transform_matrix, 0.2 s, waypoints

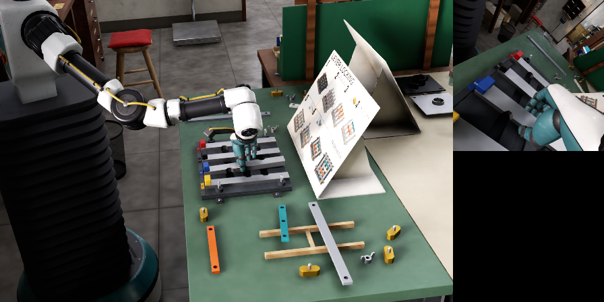R 422 -561 32, 4 -2 -100, 34 94 -1, 23, tips 14 27 124, 19 65 125, 3 65 126, -13 64 121, -28 61 109. Base. Camera -228 -1739 877, 39 77 -51, 87 -48 -5
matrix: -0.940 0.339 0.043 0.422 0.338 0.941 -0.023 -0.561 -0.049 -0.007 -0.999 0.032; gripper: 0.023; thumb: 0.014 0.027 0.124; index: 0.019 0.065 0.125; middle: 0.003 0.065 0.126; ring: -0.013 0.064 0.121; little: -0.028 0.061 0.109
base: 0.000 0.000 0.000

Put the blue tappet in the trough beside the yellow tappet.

matrix: -0.940 0.339 0.040 0.421 0.338 0.941 -0.023 -0.561 -0.046 -0.008 -0.999 0.031; gripper: 0.008; thumb: 0.016 0.069 0.103; index: 0.020 0.042 0.116; middle: 0.005 0.048 0.118; ring: -0.012 0.059 0.120
